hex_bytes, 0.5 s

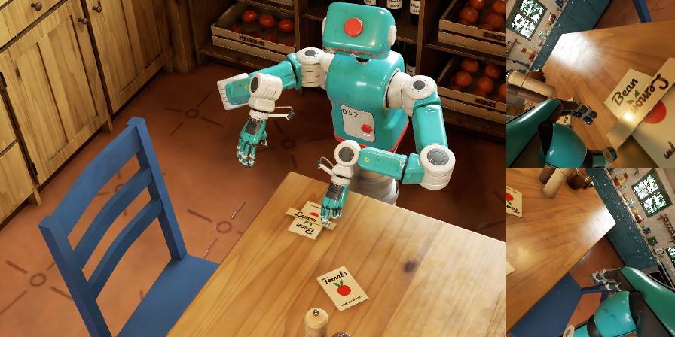R -95 1338 1471, 0 100 0, -50 0 -87, 63, tips 10 -8 81, 14 69 82, 3 70 83, -8 70 80, -19 69 68. L 69 1484 1399, 0 100 0, 50 0 87, 35, tips 10 -8 82, 15 -54 83, 4 -53 83, -7 -26 44, -14 -26 39. Camera 1528, -5 68 73, 100 8 0

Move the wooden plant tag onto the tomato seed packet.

8007EE7F98008008000008008008008008008008008008008008008008008008008068077F680080080072A800800800800800800800800800800800800800800800
